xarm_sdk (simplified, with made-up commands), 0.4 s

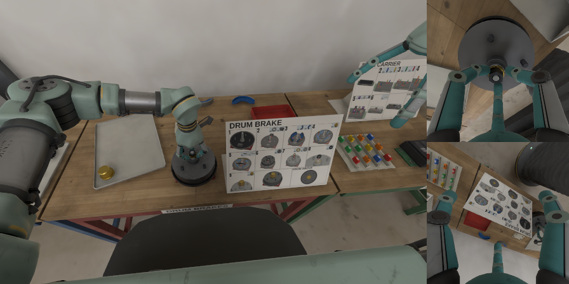R 363 -406 458, 0 0 -100, 0 100 0, 142, tips 0 -82 147, 71 41 147, -71 41 147. L 471 38 144, 0 0 -100, -41 -91 0, 32, tips 0 24 146, 21 -12 147, -21 -12 147. Base. Head -5 52. Camera 101 -9 681, 61 -5 -79, -9 -100 0
right.set_servo_cartesian([362.7, -406.4, 457.7, 179.9, 0.0, 179.9])
right.set_gripper_position(850)
right.move_thumb(0.0, -81.8, 146.7)
right.move_index(70.7, 40.7, 146.7)
right.move_middle(-70.7, 40.7, 146.7)
left.set_servo_cartesian([471.0, 37.9, 144.3, 179.9, -0.1, -24.0])
left.set_gripper_position(191)
left.move_thumb(0.0, 23.5, 146.1)
left.move_index(21.1, -12.0, 146.6)
left.move_middle(-21.2, -11.6, 146.8)
base.move(0.0, 0.0, 0.0)
head.move(-5.1, 51.9)

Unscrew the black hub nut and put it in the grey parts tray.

right.set_servo_cartesian([362.6, -406.3, 457.7, 179.9, 0.0, 179.9])
left.set_servo_cartesian([471.2, 37.9, 144.3, 179.9, 0.1, -31.2])
left.set_gripper_position(194)
left.move_thumb(0.0, 24.6, 147.1)
left.move_index(21.1, -11.6, 146.5)
left.move_middle(-21.1, -11.5, 146.8)
base.move(0.1, -0.2, 0.0)
